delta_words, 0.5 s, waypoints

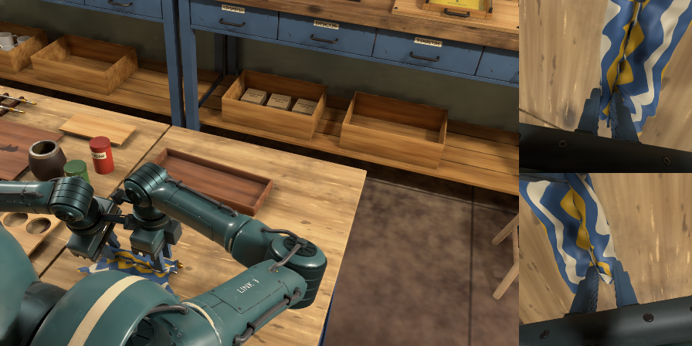R -163 780 677, 3 100 8, 32 -9 94, 20. L -273 787 705, 11 94 32, -31 34 -89, 14. Base. Camera 816, 2 63 77, 100 -4 0

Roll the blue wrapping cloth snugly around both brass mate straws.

R right 0 L left 1 down 8 near 2 tipaway 9 tipright 3 close 4 B500500500
